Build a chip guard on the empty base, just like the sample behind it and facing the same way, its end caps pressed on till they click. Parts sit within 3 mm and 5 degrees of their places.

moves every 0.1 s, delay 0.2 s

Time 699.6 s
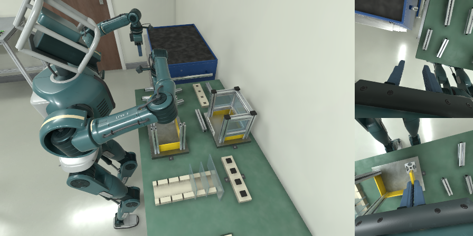C546 R474663442487599497479500598004e490612369 L442655535500600500522500402043e373627538

R500528500
R500527500
R501527500
R501528500
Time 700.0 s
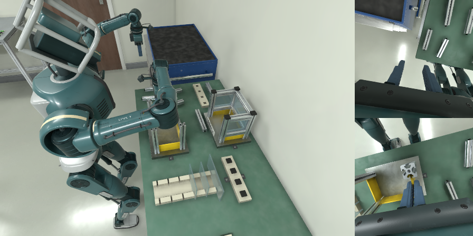C546 R474675442487599497480500598004e491619369 L442655535500600500522500402043e373627538

R500528500
R500528500
R500527500e500511502
R500524500e500510503
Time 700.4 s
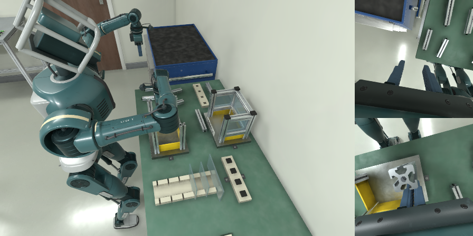C546 R474688442487599498480500598004e492625369 L442655535500600500522500402043e373627538

R500522499e500508502
R500517500e499507503
R501511500e500505500
Re500504501 Le501503500
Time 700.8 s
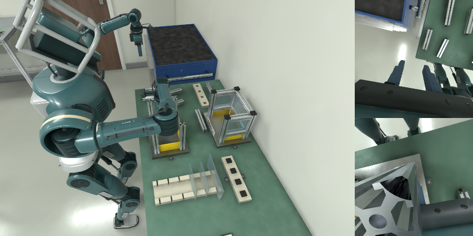C546 R475699442487599498479500598004e491630370 L442655535500600500522500402043e373627538

R500501499
hold
hold
R500501500499500500519
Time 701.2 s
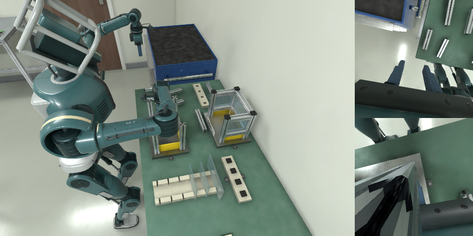C546 R475701442487599498480500598004e491632371 L442655535500600500522500402043e373628538

hold
hold
hold
L500500500
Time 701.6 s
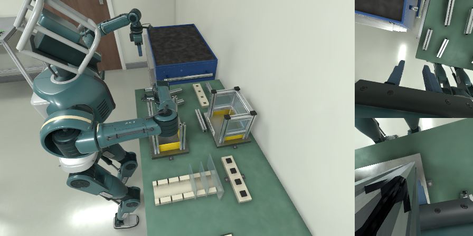C546 R475702442487599497480500598014e491632371 L442655535500600500522500402043e373628538

R500500500
R500498500
R501486500
R501472500
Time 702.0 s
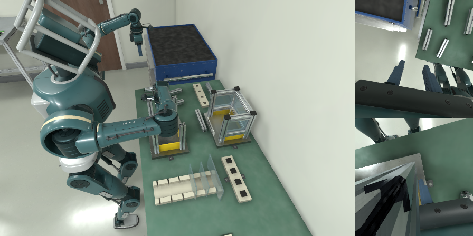C546 R475702442487599497480500598023e491632371 L442655535500600500522500402043e373628538

R500458500
R500450500
R500446500
R501448501500501500505
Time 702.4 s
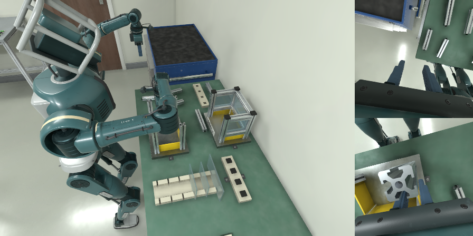C546 R475687442487599497480500598023e491626370 L442655535500600500522500402043e373628538

R506454503501504500500
R511463504501509500500
R517479505502514500500
R521493507503517500505
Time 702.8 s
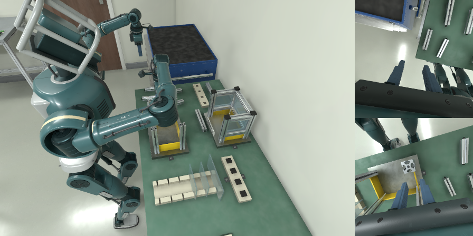C546 R476666443487599499484499599028e490615369 L442655535500600500522500402043e373628538

R523498508503518501500
R523499508503518501503
R523499508503518500500e500496499
R524499508503518499500e500497500
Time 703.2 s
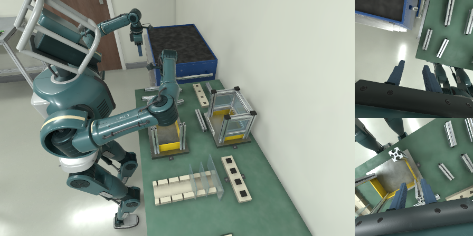C546 R485662446486599506510495599036e490613368 L442655535500600500522500402043e373628538

R524499508503518499500e500499500
R523500508503518499500
R523500508503518499500
R523500507503518499500
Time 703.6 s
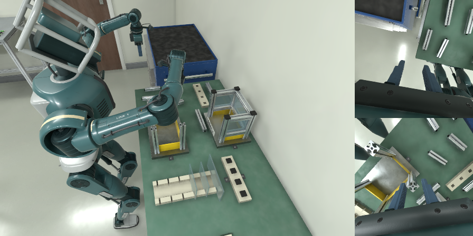C546 R496661450490598514537491592036e490612368 L442655535500600500522500402043e373627538

R524500507503518499500
R524501507502518498500
R524505508502518498500
R524511508503518498500
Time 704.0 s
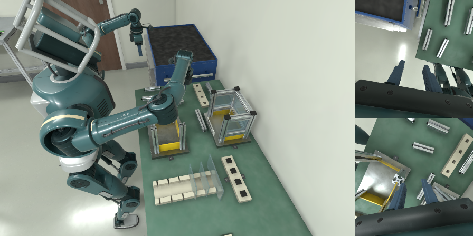C546 R506661453496598520561486578036e490613369 L442655535500600500522500402043e373627538

R524527506502519497500
R524540506502519497500
R523547507502518497500
R524548506502518497500
